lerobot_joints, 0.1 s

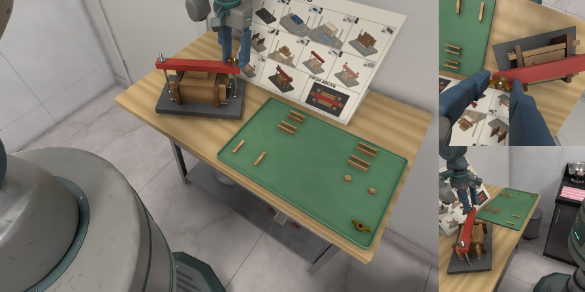R joints 2 51 90 0 39 11, 639 -18 963, 0 0 -100, 22 97 0, 42. Torso joints 334. Camera 47 -293 1412, 53 29 -80, 43 -90 -5
{"j1.pos": 1.8, "j2.pos": 51.3, "j3.pos": 90.1, "j4.pos": 0.5, "j5.pos": 38.5, "j6.pos": 10.8, "grip.pos": 46, "t1.pos": 333.7}

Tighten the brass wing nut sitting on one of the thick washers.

{"j1.pos": 2.0, "j2.pos": 51.8, "j3.pos": 89.0, "j4.pos": 0.4, "j5.pos": 39.0, "j6.pos": 23.4, "grip.pos": 40, "t1.pos": 333.7}
